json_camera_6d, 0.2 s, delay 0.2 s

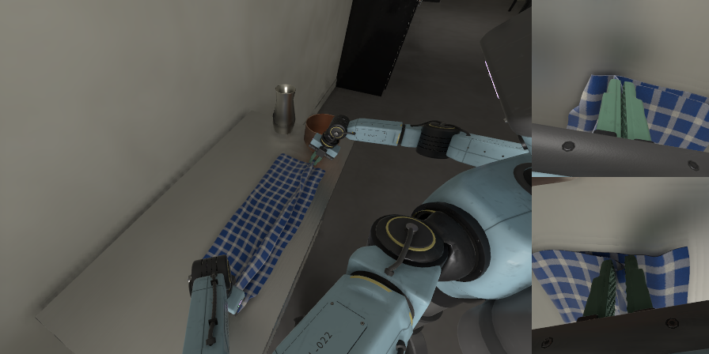R 207 -70 1028, -28 54 80, 84 54 -7, 11. L -108 340 634, 1 68 73, -88 -34 32, 2. Camera 743, -1 -68 -73
{"right": {"position": [0.207, -0.070, 1.028], "rotation": [0.464, -0.649, 0.603, 0.840, 0.539, -0.067], "gripper": 0.011}, "left": {"position": [-0.108, 0.340, 0.634], "rotation": [-0.466, 0.648, -0.602, -0.885, -0.337, 0.323], "gripper": 0.002}}

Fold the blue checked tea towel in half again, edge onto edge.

{"right": {"position": [0.207, -0.070, 1.028], "rotation": [0.465, -0.649, 0.602, 0.840, 0.539, -0.067], "gripper": 0.006}, "left": {"position": [-0.120, 0.312, 0.618], "rotation": [-0.472, 0.649, -0.597, -0.881, -0.365, 0.301], "gripper": 0.002}}
